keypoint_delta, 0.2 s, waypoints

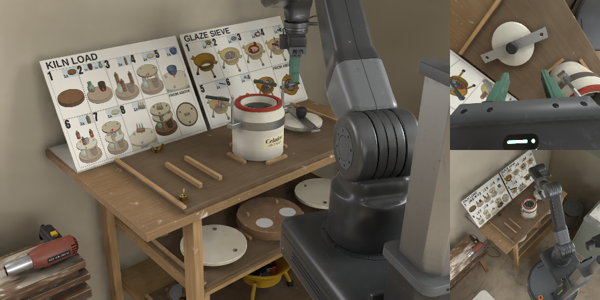R 191 471 1499, 0 100 -1, 0 -1 -100, 56. Base. Camera 1473, 0 43 90, 100 1 0

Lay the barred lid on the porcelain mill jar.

R523544521499499501501500501 B500500500
